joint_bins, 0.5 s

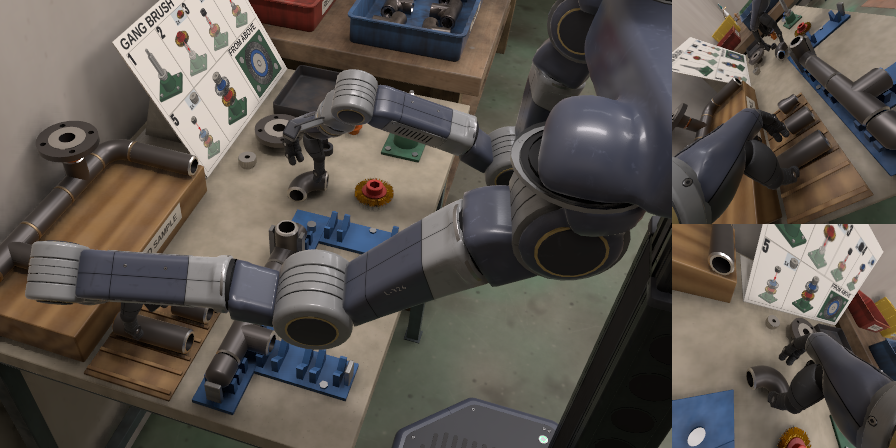R joints 16 16 -33 98 -20 -88 49, 502 -196 54, 0 0 -100, 82 -57 0, 52, tips 15 13 124, 23 80 126, 6 80 126, -10 40 66, -21 39 59. L joints 10 58 7 32 31 -98 -102, 598 213 59, 0 -1 -100, 0 100 -1, 48, tips 15 -15 124, 23 -78 125, 6 -78 125, -10 -41 66, -22 -39 60. Torso joints 631. Base. Camera 145 749 880, 21 -69 -69, -95 -32 2

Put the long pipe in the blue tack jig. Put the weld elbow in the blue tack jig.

128 121 128 118 122 144 135 138 128 128 128 128 128 128 128 128 128 128 128 128 128 128 128 129 126 127 116 127 142 122 127 128 128 128 128 128 128 128 128 128 128 128 128 128 128 128 128 128 128 128
